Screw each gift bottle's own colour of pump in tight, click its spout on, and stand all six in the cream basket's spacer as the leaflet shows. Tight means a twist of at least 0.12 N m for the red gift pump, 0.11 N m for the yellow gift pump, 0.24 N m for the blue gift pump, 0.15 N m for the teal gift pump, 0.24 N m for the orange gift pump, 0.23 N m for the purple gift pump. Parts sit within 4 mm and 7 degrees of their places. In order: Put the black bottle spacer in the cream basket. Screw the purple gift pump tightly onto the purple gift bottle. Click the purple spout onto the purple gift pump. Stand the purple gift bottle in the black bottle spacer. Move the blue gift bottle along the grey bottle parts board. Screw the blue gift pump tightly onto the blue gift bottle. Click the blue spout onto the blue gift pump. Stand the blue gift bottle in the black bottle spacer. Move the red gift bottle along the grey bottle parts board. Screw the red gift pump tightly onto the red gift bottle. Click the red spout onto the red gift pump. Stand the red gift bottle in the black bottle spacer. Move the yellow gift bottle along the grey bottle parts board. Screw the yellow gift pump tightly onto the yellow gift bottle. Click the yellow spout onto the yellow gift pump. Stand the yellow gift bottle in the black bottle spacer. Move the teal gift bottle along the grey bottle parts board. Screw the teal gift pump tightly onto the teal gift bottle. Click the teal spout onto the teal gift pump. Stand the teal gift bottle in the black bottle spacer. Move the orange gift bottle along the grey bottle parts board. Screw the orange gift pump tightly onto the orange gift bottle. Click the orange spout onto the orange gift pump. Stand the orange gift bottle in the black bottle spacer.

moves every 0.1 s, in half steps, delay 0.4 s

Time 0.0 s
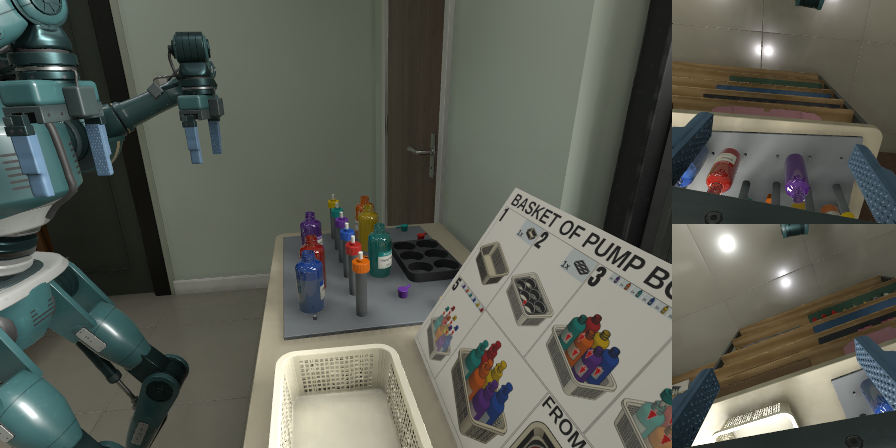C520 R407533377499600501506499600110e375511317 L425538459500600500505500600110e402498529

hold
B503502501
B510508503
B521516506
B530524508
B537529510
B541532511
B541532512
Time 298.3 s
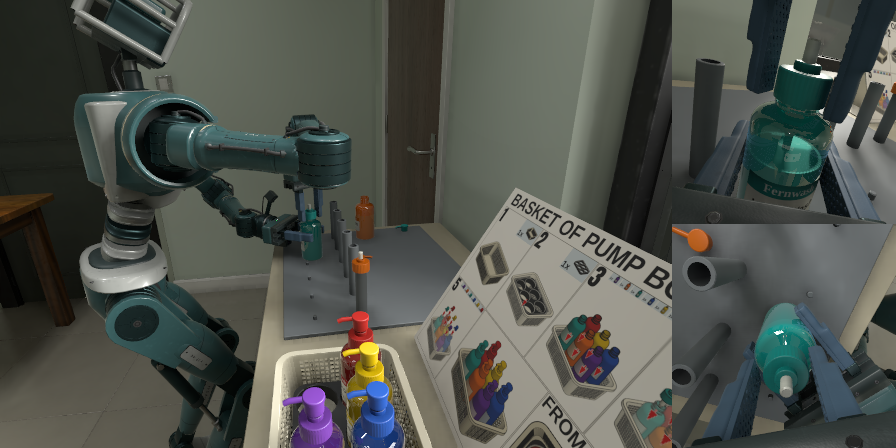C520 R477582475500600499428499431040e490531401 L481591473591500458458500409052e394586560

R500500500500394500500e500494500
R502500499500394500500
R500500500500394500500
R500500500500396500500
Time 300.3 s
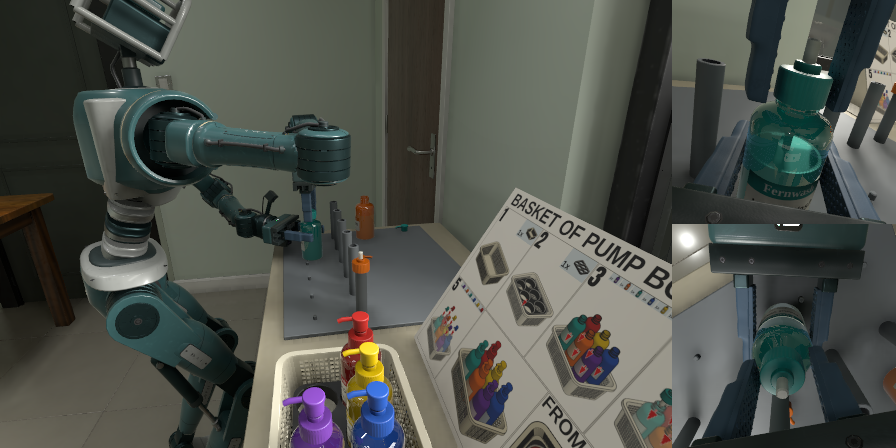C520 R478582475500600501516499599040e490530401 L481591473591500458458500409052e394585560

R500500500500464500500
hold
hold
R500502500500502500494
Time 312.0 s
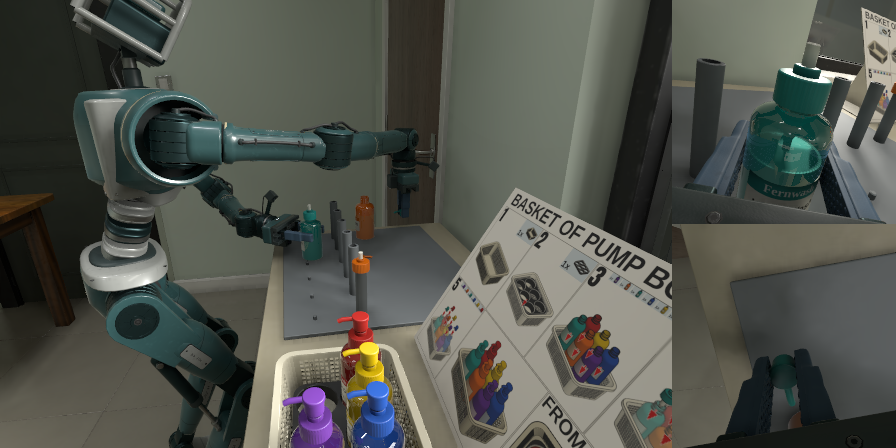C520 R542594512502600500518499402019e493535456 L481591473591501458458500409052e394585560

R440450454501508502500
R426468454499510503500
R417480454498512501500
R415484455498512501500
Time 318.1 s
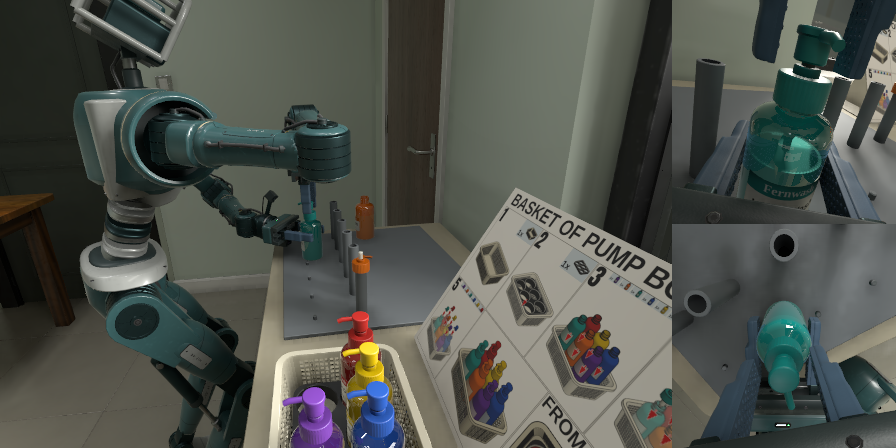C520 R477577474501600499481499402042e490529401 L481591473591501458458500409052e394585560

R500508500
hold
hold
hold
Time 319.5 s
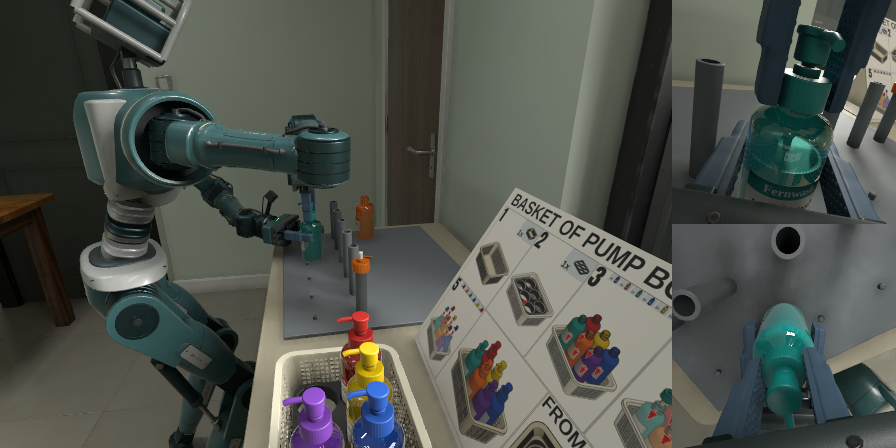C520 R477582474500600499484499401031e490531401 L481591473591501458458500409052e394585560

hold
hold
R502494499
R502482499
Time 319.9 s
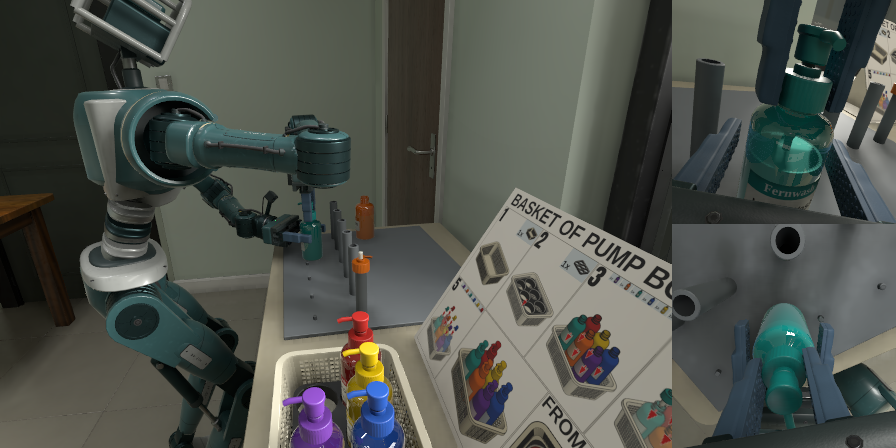C520 R477582474500600499484499401031e490531401 L482591473591500458458500409072e394585560

R500464500
R500450500
R502434499500498500500
R504420498
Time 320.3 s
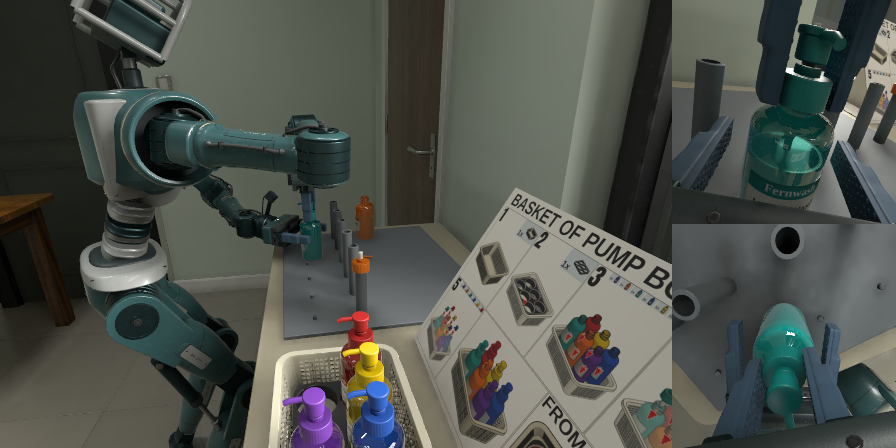C520 R477582474500600499484499401031e490531401 L482591473591500458458500409080e393586560

R502416490500496500500
R500418473500494500500
R498440450500494500500
R494472425500494500500 L500500500
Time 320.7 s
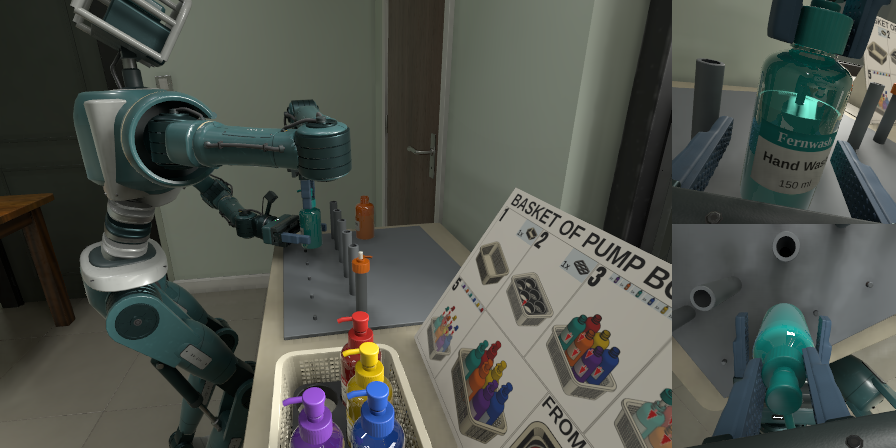C520 R477572474500600499484499401031e490527401 L481591473591500458458500409080e393586560

R492494410500494500500
R493500408498494501500
R495500409498494501500
R496502411500494500500
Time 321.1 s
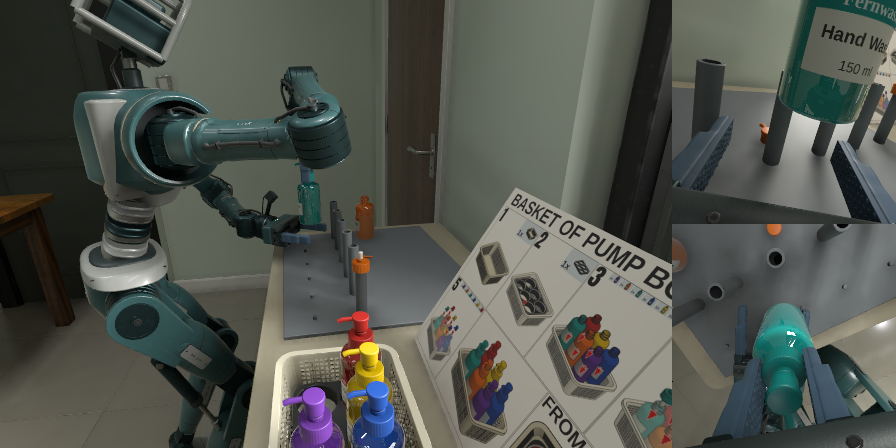C520 R477556468501600500488500401031e488522397 L481591473591500458458500409080e393586560

R498500410500496500500
R497496408498496501500e404514431
R500494409498496501500
R506492408500496500500
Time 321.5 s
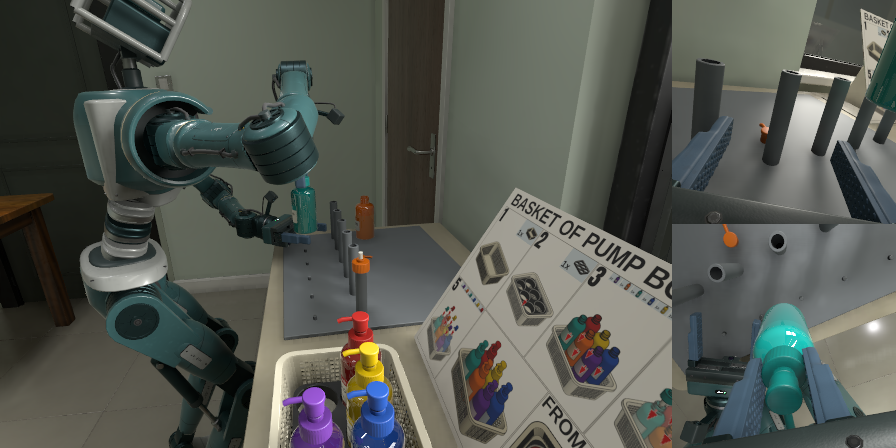C520 R476555449500600500492500400031e474523378 L482591473591500458458500409080e393585560

R508494407500496500500e393496459
R508498407497496499500e391478469
R508496407497496499500e392460480
R507494405499496498500e393452490
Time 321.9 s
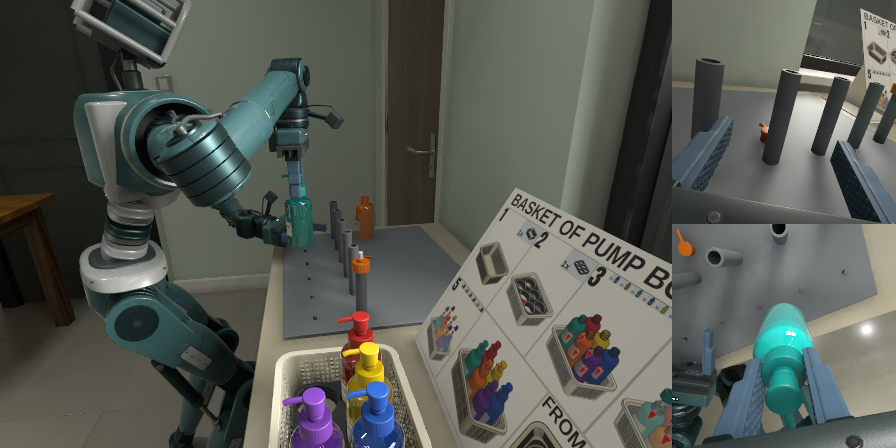C520 R475555430500600500496500400031e453526363 L481591473591500458458500409080e394586560

R507490405500496500500e403444498
R509490404500496500500e422454505
R509490409499496498500
R507492410499496498500
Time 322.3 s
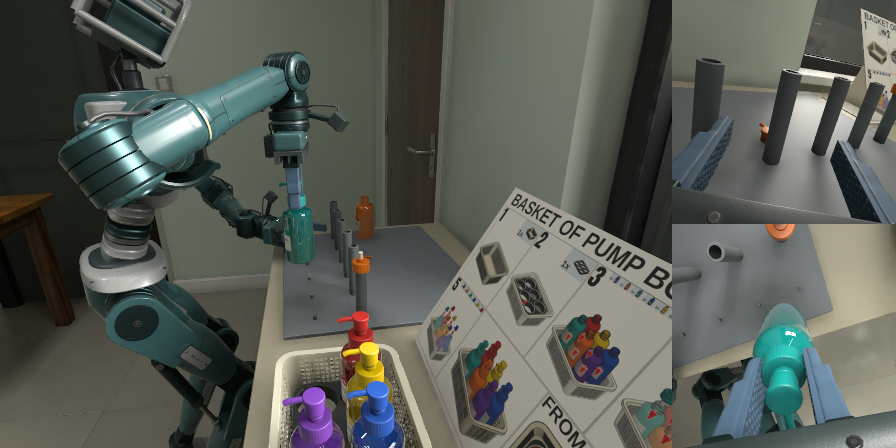C520 R476554412500600500498500400031e429522356 L481591473591500458458500409080e394586560

R509492409498496501500
R512496407498494501500
R518498409500494500500
R520498410500492500500e505508497
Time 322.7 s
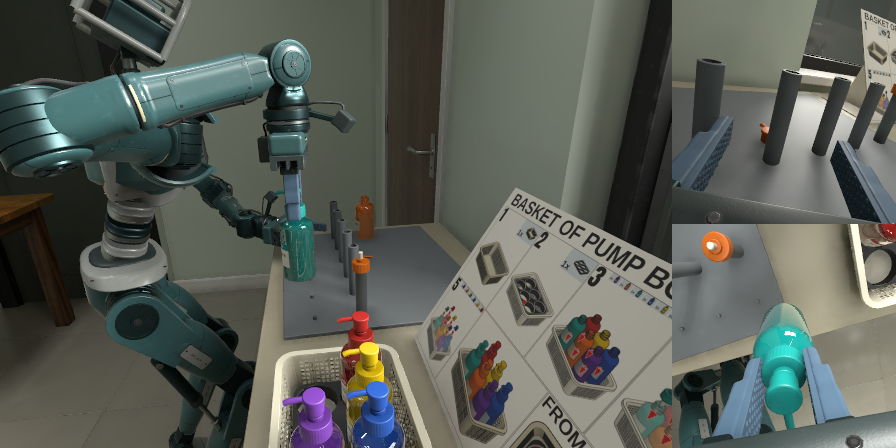C520 R478552392500600500501500400031e412513357 L481591473591500458458500409080e393586560

R522500409497492499500
R522504413497492499500
R517522429500492500500
R510550457500494500500
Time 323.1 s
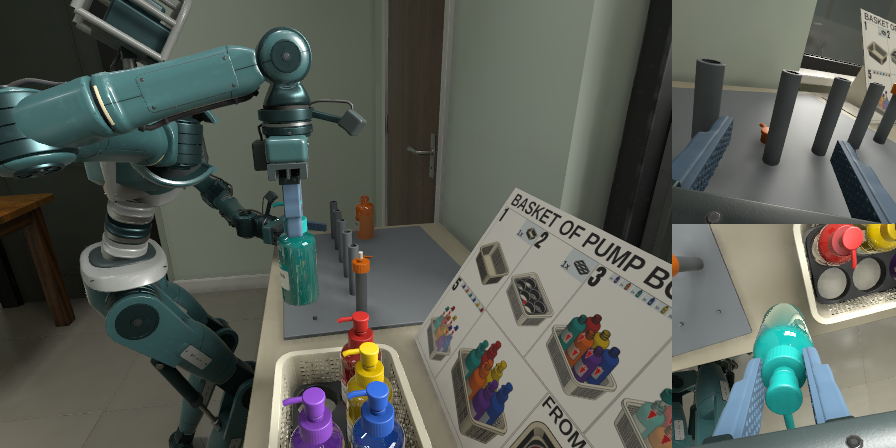C520 R480551370500600500505500400031e408513357 L482591473591500458458500409080e393586560

R506568479e496524497
R502566495
R503556501
R501546502
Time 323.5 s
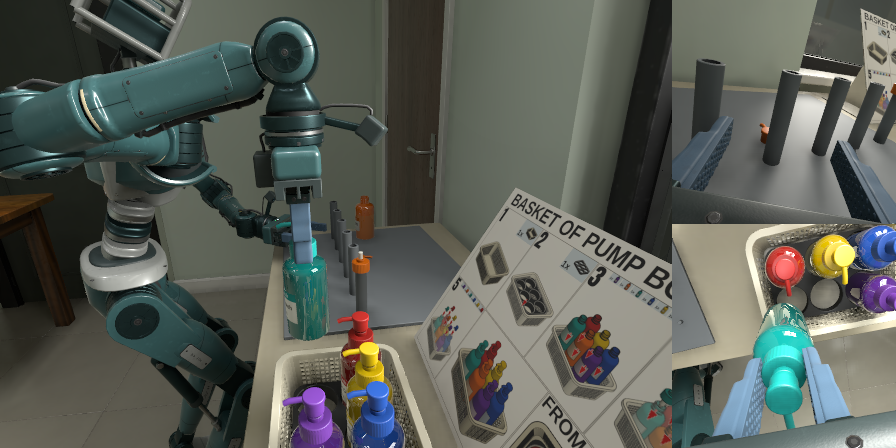C520 R484553351500600500511500401031e411514357 L482591473591500458458500409080e393585560

R501536502
R501526502
R501514502
R501506502
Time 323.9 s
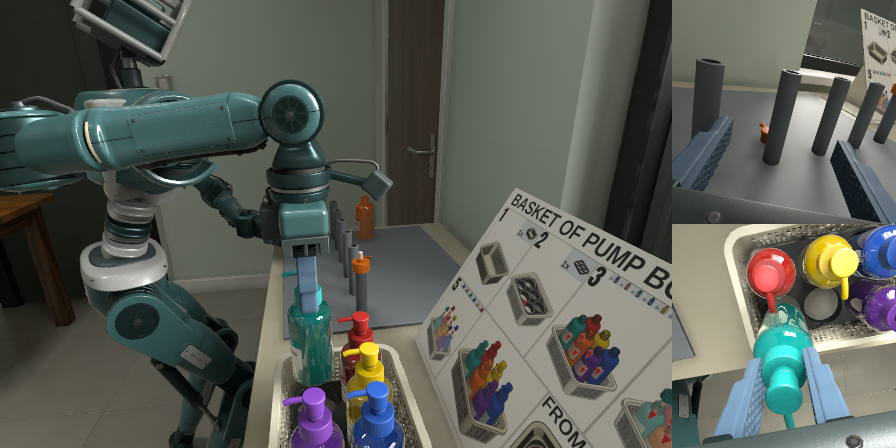C520 R485567349500600500512500401031e411518356 L482591473591500458458500409080e393585560

hold
hold
hold
R498500501
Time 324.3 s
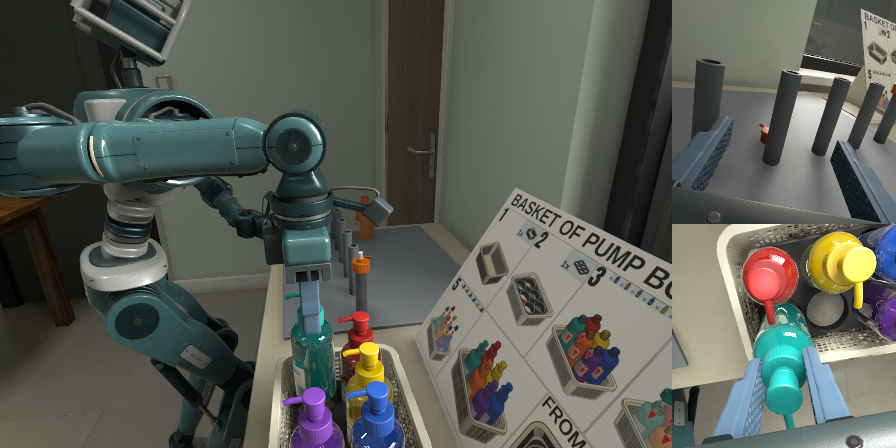C520 R485573349500600500512500401031e410519356 L482591473591500458458500409080e393585560

R499502503
R498506501
R500508500
R500512500e500510500
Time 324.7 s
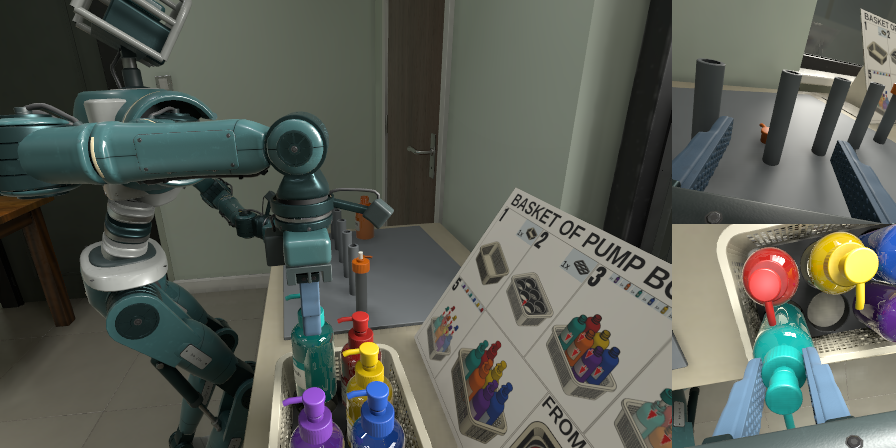C520 R485574349500600500512500401031e411519356 L482591473591500458458500409080e393585560

R500516500
R500520500
R500520500
R500520500
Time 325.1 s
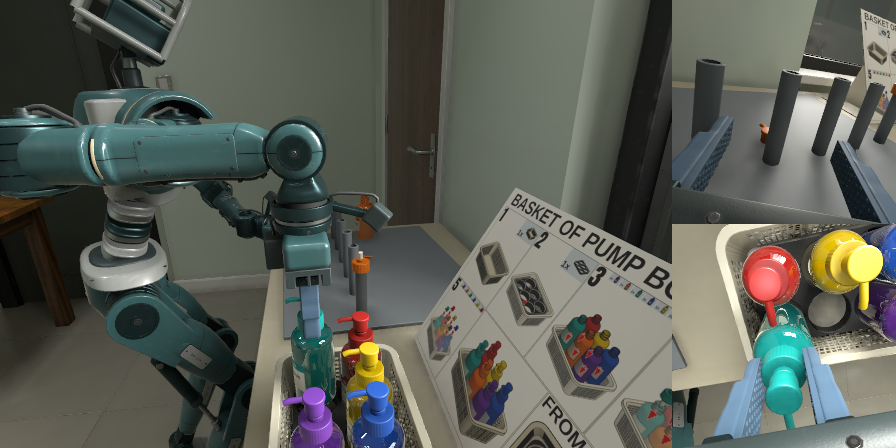C520 R485575349501600500512500401031e410520356 L482591473591500458458500409080e393585560

R500516500
R500512500
R500512500
R500510500
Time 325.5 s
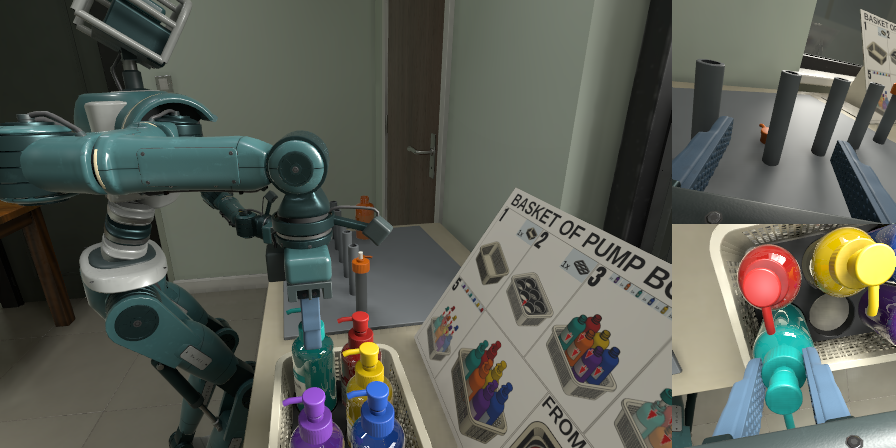C520 R485579349500600500512500401031e410521356 L481591473591500458458500409080e394586560

R498506501
hold
hold
hold
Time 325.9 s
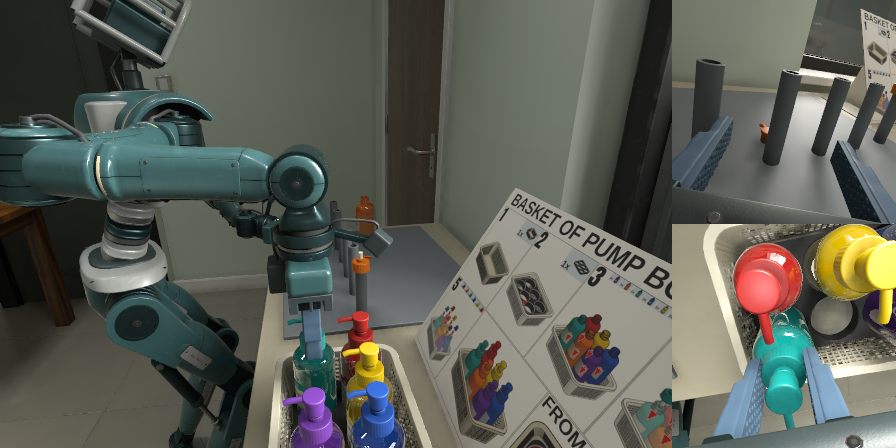C520 R485583349500600500512500401031e411522356 L482591473591500458458500409080e394586560

hold
R500502500500500500514
R502502499500500500511
R502502499
hold
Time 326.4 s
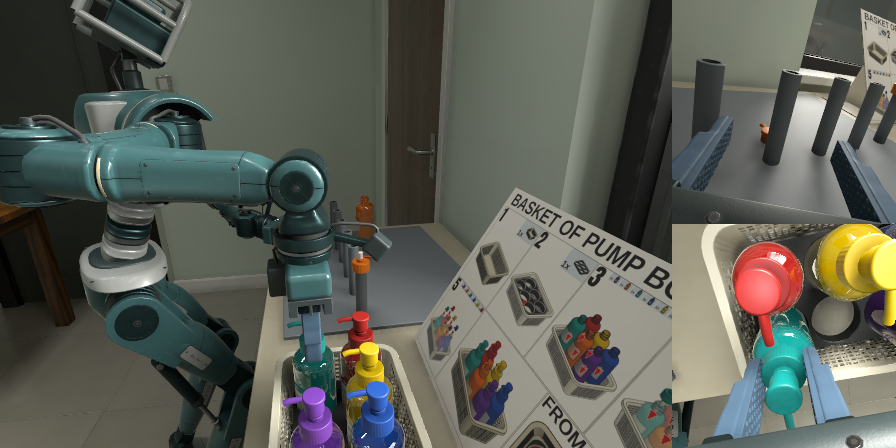C520 R485583349501600500512499401031e410522356 L482591473591500458458500409080e394586560

hold
hold
hold
hold
R498486501
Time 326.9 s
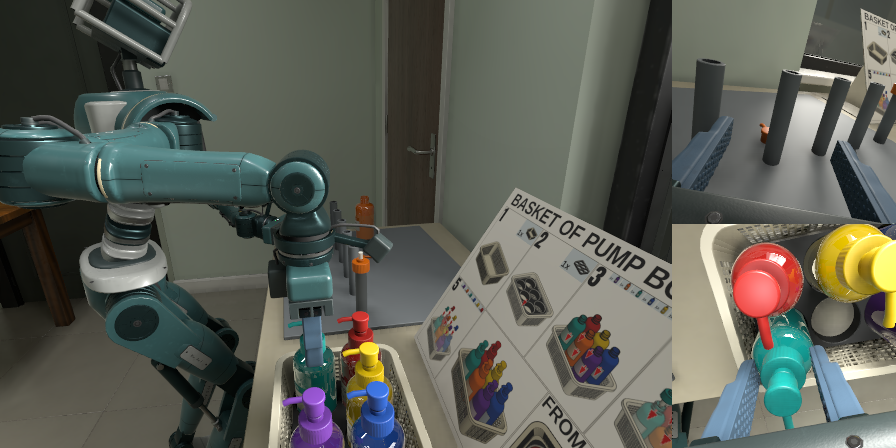C520 R485584349501600500512500401042e411522356 L481591473591500458458500409080e394586560

R498470501
R500454500e500494500
R501442502500498500500
R499430507500488500500
R495424518500478500500
R501444547500476500500e504492500
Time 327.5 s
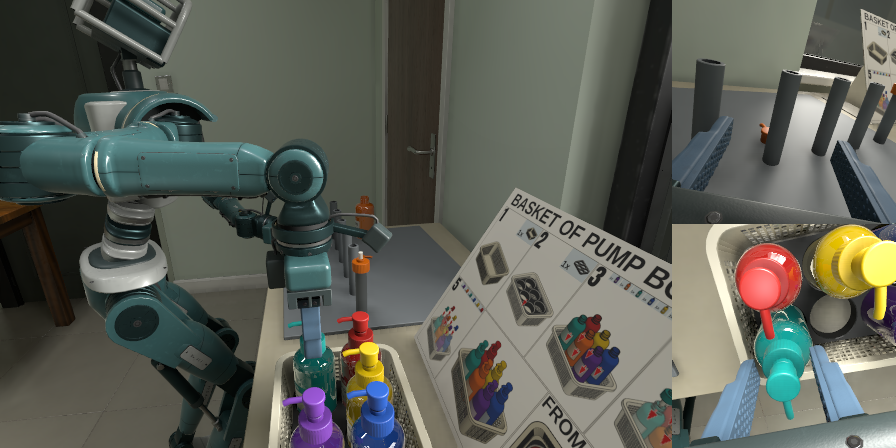C520 R485580349501600499512499401042e410521356 L481591473591500458458500409080e394586560

R508472574500476500500
R512492592500478500500
R511500595501478502500
R513500594501478502500e535504498
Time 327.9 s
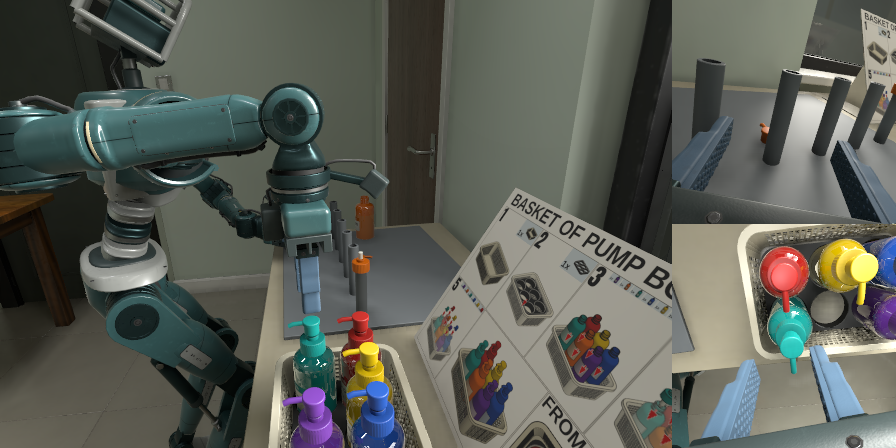C520 R484566351501600500520499402042e410518356 L482591473591500458458500409080e393586560

R515498593500480500500
R515496593500480500500
R515496595502480499500
R515500595503480501500
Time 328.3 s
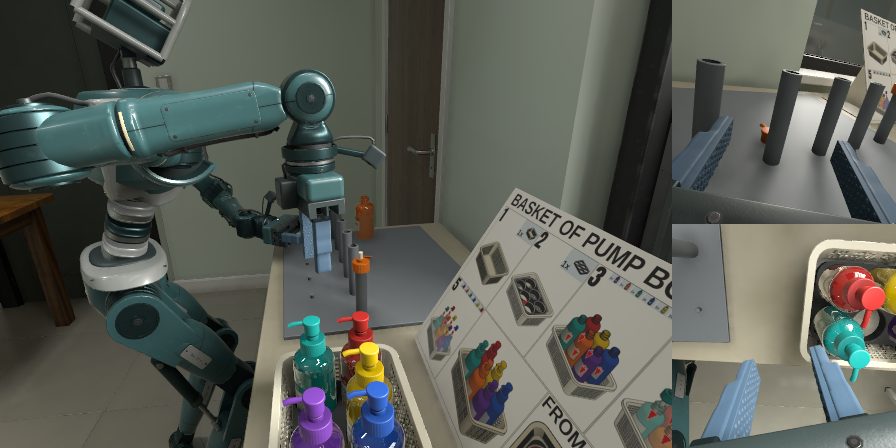C520 R487563369501600499537499407042e413517356 L482591473591500458458500409080e393585560

R515502595503478501500e571508508
R515500593500478500500
R514498596500480500500
R512500597500480500500
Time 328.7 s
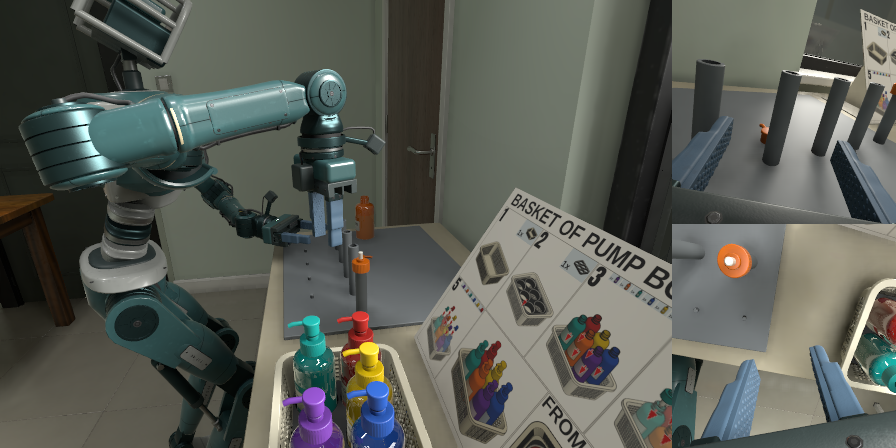C520 R490562391501600499552499414042e423518356 L481591473591500458458500409080e394586560

R510500593502478499500
R513500594502478499500
R515500593500480500500
R515502590500480500500
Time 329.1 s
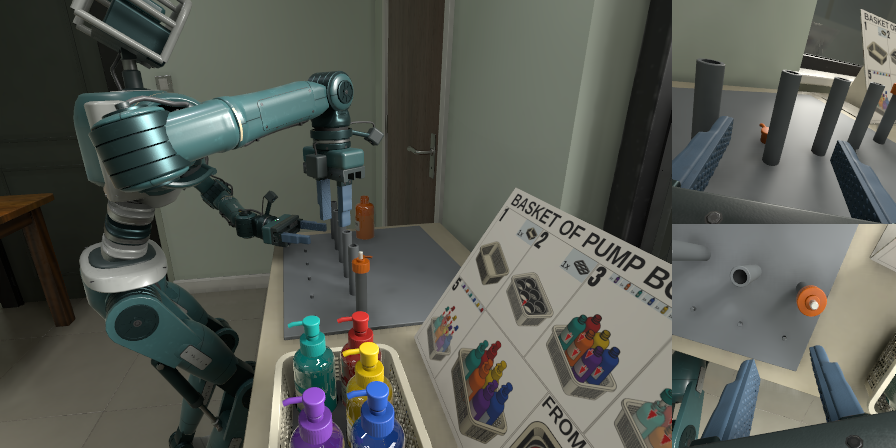C520 R494562411500600499565499424042e440519359 L481591473591500458458500409080e394586560

R518506591500478500500
R521508592500478500500e582518567
R522508594502480499500
R522506594502480499500
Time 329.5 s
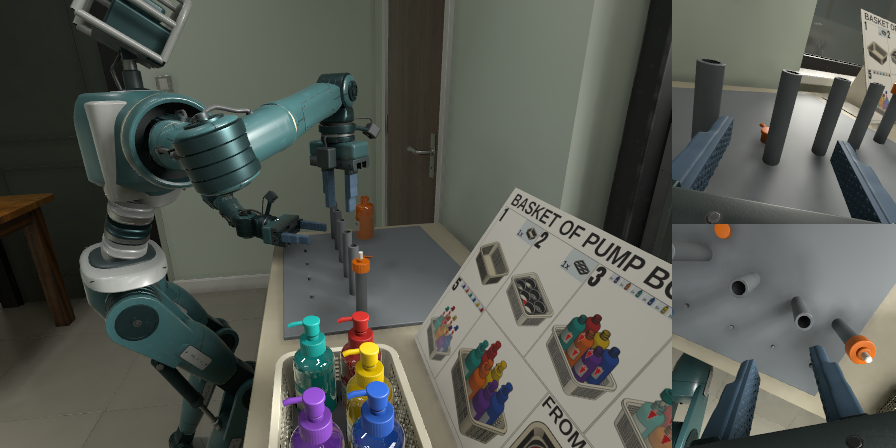C520 R496562429501600500574499433042e459523366 L481591473591500458458500409080e394586560

R519508593500480500500
R522506594500478500500e555512584
R521506592502478499500
R520502595502480499500
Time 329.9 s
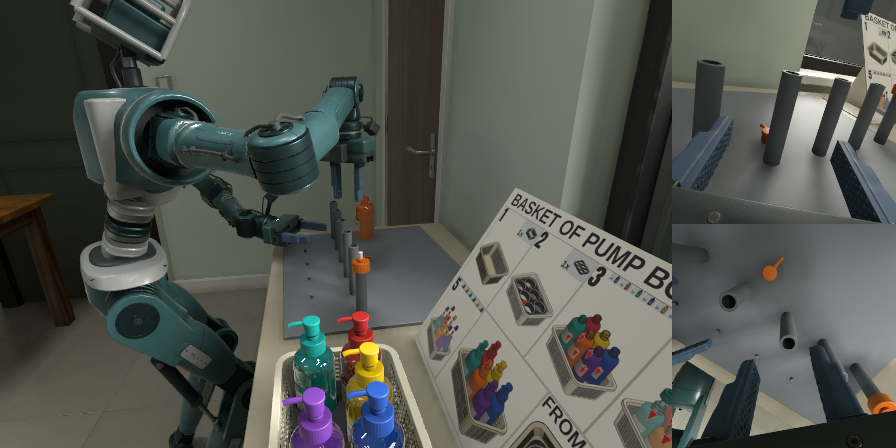C520 R501563449501600500584499446042e477527381 L482591473591500458458500409080e393585560

R518502596500480500500e535490590
R520504595500478500500
R523504593502478499500
R522506590502480499500
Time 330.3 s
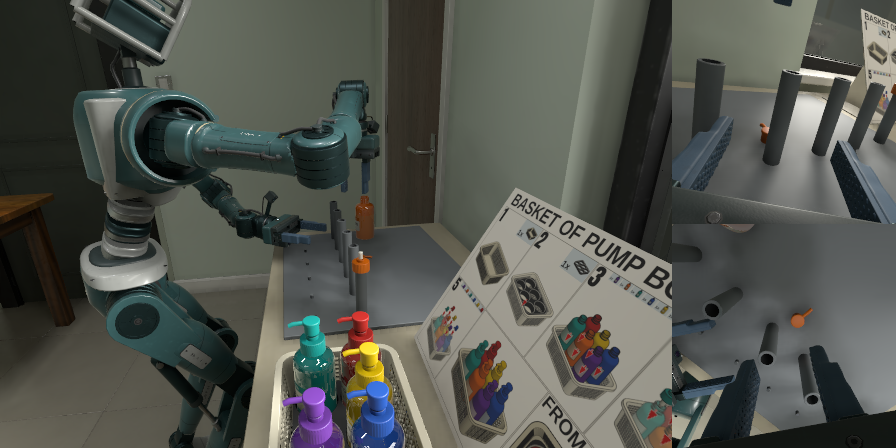C520 R506565471501600500592500461042e489531399 L481591473591500458458500409080e393585560

R516506583502482499500
R516510573502482499500
R514518556502484499500
R509528531501486497500
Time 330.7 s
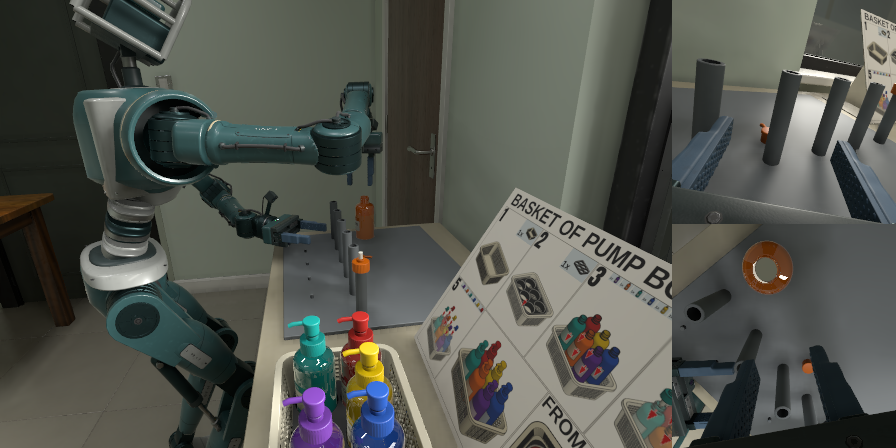C520 R511566491500600500597500476042e496529419 L482591473591500458458500409080e393585560

R502536513500488500500
R502532504500492500500
R503524501502494499500
R500512500
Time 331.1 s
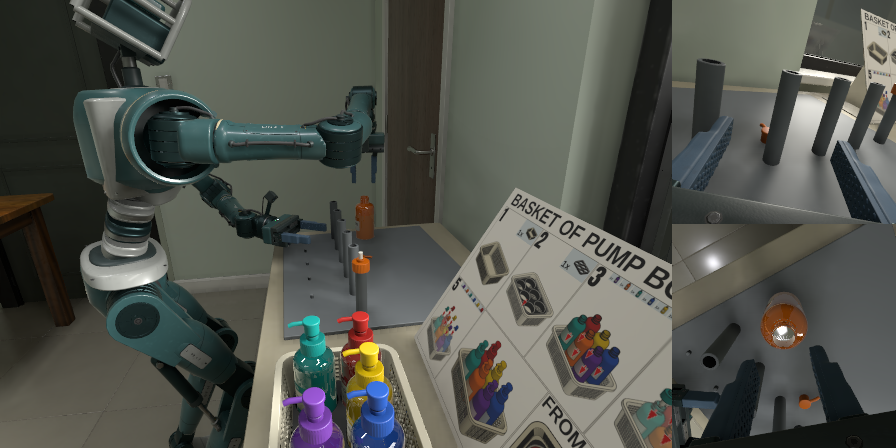C520 R514569505500600500599500489042e497530434 L481591473591500458458500409080e393585560

R499504498
hold
hold
R500504500
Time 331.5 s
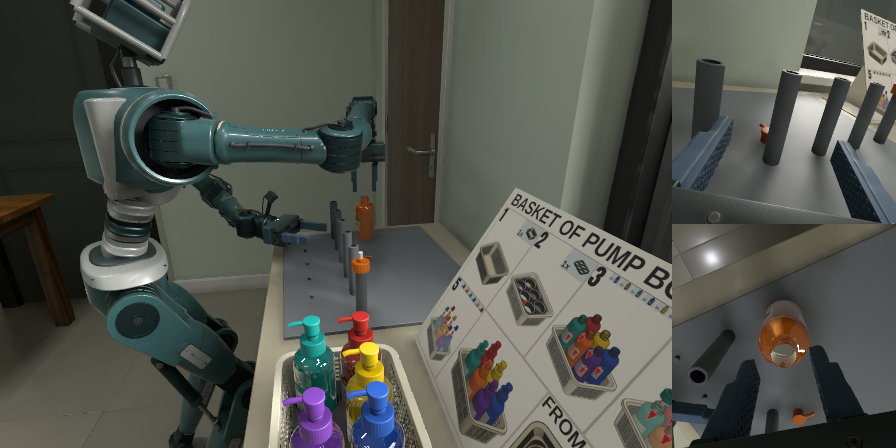C520 R514574506501600501600499494042e497532435 L482591473591500458458500409080e393585560

R500512500
R502520499
R502524499
R502524499
R500520500
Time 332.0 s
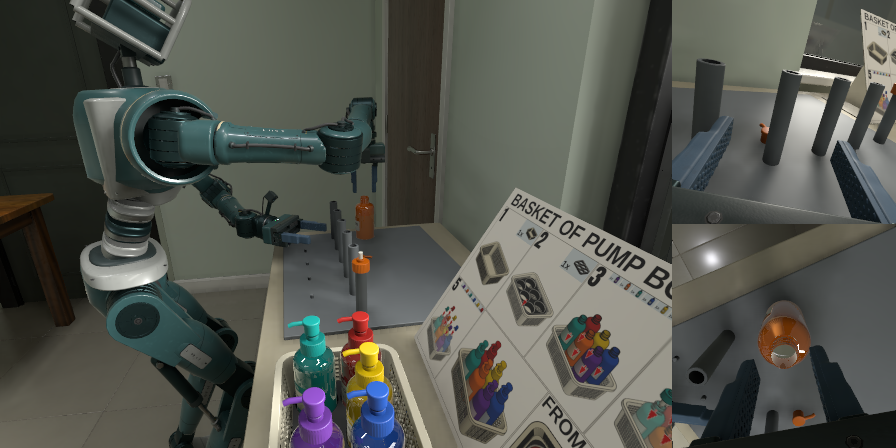C520 R514575506501600501600499494042e497533434 L481591473591500458458500409080e393585560

R498514501
R498510501
hold
R500502500
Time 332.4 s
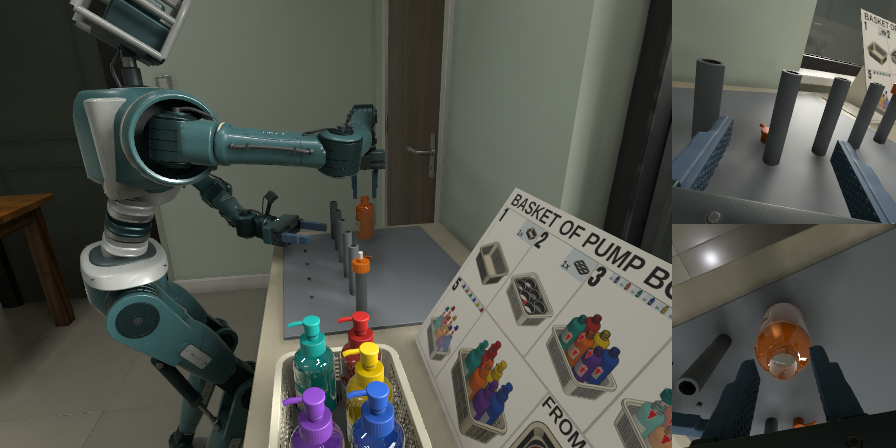C520 R514580506501600501600499494042e497535434 L482591473591500458458500409080e393585560

R500500500500500500460
R500500500500500500460
R500500500500500500460
R500500500500500500467
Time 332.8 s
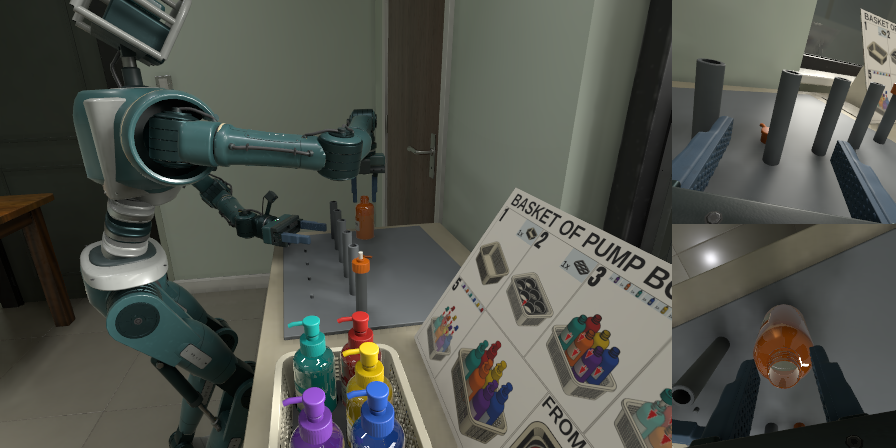C520 R514582506501600501600499494042e496536434 L481591473591500458458500409080e393585560

hold
hold
hold
hold
